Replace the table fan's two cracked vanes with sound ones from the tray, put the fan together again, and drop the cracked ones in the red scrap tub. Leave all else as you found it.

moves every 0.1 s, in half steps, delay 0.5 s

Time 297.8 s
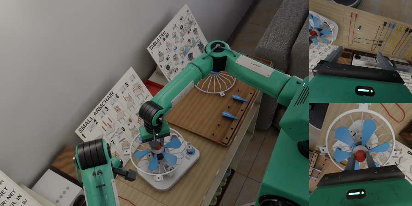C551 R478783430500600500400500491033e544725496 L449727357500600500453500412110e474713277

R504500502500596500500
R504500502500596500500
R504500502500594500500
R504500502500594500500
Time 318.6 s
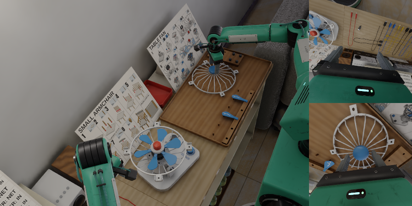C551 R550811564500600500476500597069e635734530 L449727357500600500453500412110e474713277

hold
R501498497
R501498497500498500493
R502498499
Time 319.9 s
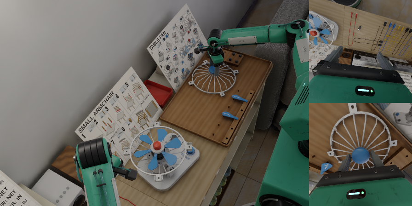C551 R551814565500600500476500597053e634734530 L449727357500600500453500412110e474713277

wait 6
R501494497
R501490497
R501482497
R501476497
R502470499
R502466499
R502468499
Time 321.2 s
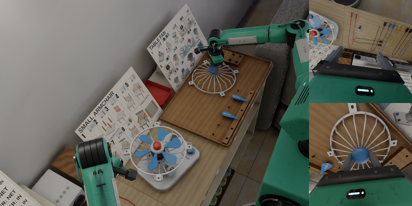C551 R551814565500600500475500597052e634734530 L449727357500600500453500412110e474713277

R501474497
R499480498
R499484498
hold
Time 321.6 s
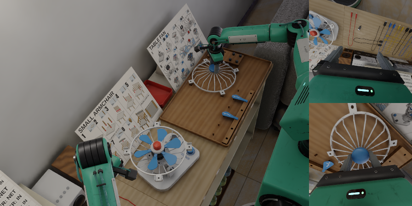C551 R551810564500600500476500597052e635734530 L449727357500600500453500412110e474713277

hold
hold
R501490497
R501482497
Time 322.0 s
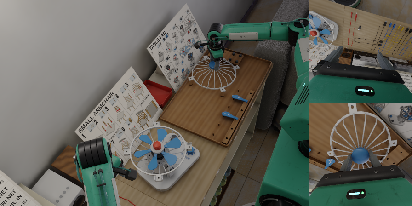C551 R551805565500600500476500597052e636732530 L449727357500600500453500412110e474713277

R502472499500498500500
R503462498500496500500
R502450496500494500500
R499440494500494500500
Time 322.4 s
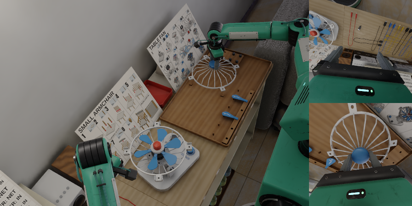C551 R551804565500600500476500597052e636732530 L449727357500600500453500412110e474713277

R491434484500492500500
R486434471502488499500
R477440456502484499500
R472448442500482500500
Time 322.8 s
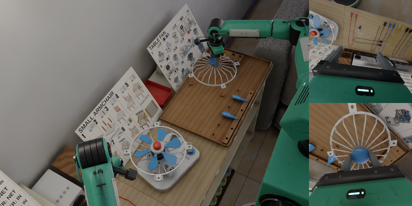C551 R551797564500600500473500596052e637731530 L449727357500600500453500412110e474713277

R467454434498480501500e476482502
R463454431500480500500
R463452431500480500500
R465454430500482500500
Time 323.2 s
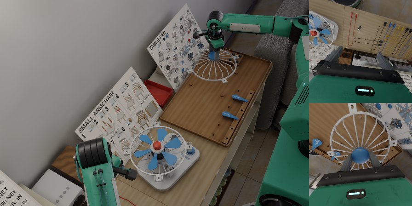C551 R548784559500600501465499594052e637729530 L449727357500600500453500412110e474713277

R469456433500482500500
R467454434498480501500
R466454432498480501500
R464454433500480500500
